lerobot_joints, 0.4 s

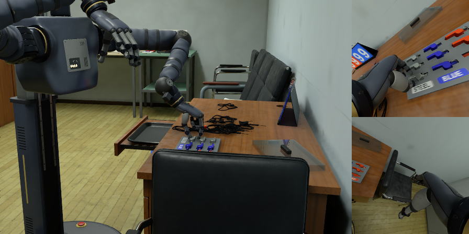R joints 113 63 -82 123 -98 90 -120, 471 -236 1116, 0 0 -100, 100 0 0, 96, tips 15 -12 123, 21 106 124, 4 106 125, -13 107 122, -28 104 102. L joints 90 45 -124 120 29 -75 121, 497 211 787, 9 -1 -100, -92 -39 -8, 7, tips 15 -31 124, 15 -64 125, 7 -43 70, -10 -41 61, -22 -40 55. Torso joints 640. Base. Camera 1122 -1148 1234, -45 86 -24, 89 46 1
{"right_j1.pos": 113.4, "right_j2.pos": 62.5, "right_j3.pos": -82.4, "right_j4.pos": 122.5, "right_j5.pos": -97.6, "right_j6.pos": 89.6, "right_j7.pos": -120.4, "right_grip.pos": 100, "right_thumb_x.pos": 15.0, "right_thumb_y.pos": -12.0, "right_thumb_z.pos": 123.1, "right_index_x.pos": 21.1, "right_index_y.pos": 105.7, "right_index_z.pos": 124.2, "right_middle_x.pos": 4.0, "right_middle_y.pos": 106.2, "right_middle_z.pos": 125.3, "right_ring_x.pos": -12.5, "right_ring_y.pos": 106.7, "right_ring_z.pos": 121.6, "right_little_x.pos": -28.2, "right_little_y.pos": 104.4, "right_little_z.pos": 102.2, "left_j1.pos": 90.1, "left_j2.pos": 44.9, "left_j3.pos": -124.4, "left_j4.pos": 120.5, "left_j5.pos": 28.6, "left_j6.pos": -75.1, "left_j7.pos": 120.7, "left_grip.pos": 8, "left_thumb_x.pos": 15.0, "left_thumb_y.pos": -31.0, "left_thumb_z.pos": 123.8, "left_index_x.pos": 15.1, "left_index_y.pos": -63.7, "left_index_z.pos": 125.5, "left_middle_x.pos": 6.7, "left_middle_y.pos": -42.9, "left_middle_z.pos": 70.1, "left_ring_x.pos": -9.9, "left_ring_y.pos": -40.8, "left_ring_z.pos": 60.7, "left_little_x.pos": -22.2, "left_little_y.pos": -40.5, "left_little_z.pos": 55.3, "t1.pos": 640.4, "forward.pos": 0.0, "left.pos": 0.0, "turn_left.pos": 0.0}

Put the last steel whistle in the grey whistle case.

{"right_j1.pos": 113.5, "right_j2.pos": 62.5, "right_j3.pos": -82.4, "right_j4.pos": 122.6, "right_j5.pos": -97.6, "right_j6.pos": 89.7, "right_j7.pos": -120.3, "right_grip.pos": 100, "right_thumb_x.pos": 14.9, "right_thumb_y.pos": -11.9, "right_thumb_z.pos": 123.1, "right_index_x.pos": 21.1, "right_index_y.pos": 105.6, "right_index_z.pos": 124.3, "right_middle_x.pos": 3.9, "right_middle_y.pos": 106.2, "right_middle_z.pos": 125.3, "right_ring_x.pos": -12.6, "right_ring_y.pos": 106.7, "right_ring_z.pos": 121.6, "right_little_x.pos": -28.2, "right_little_y.pos": 104.3, "right_little_z.pos": 102.2, "left_j1.pos": 93.4, "left_j2.pos": 47.4, "left_j3.pos": -122.2, "left_j4.pos": 123.8, "left_j5.pos": 33.0, "left_j6.pos": -77.6, "left_j7.pos": 118.5, "left_grip.pos": 10, "left_thumb_x.pos": 15.1, "left_thumb_y.pos": -29.2, "left_thumb_z.pos": 124.9, "left_index_x.pos": 14.5, "left_index_y.pos": -63.1, "left_index_z.pos": 125.4, "left_middle_x.pos": 5.7, "left_middle_y.pos": -43.9, "left_middle_z.pos": 74.3, "left_ring_x.pos": -9.8, "left_ring_y.pos": -41.1, "left_ring_z.pos": 65.3, "left_little_x.pos": -21.2, "left_little_y.pos": -38.9, "left_little_z.pos": 58.4, "t1.pos": 640.4, "forward.pos": 0.2, "left.pos": 0.0, "turn_left.pos": 0.0}
